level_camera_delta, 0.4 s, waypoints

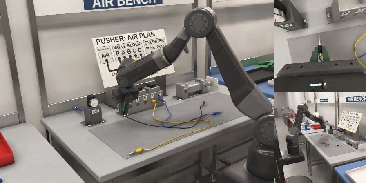R -87 511 1323, -15 94 30, 88 -1 47, 13. Base. Camera 583, -1 30 95, 100 5 0

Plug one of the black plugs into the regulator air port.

R416516476500490501487 B500500500
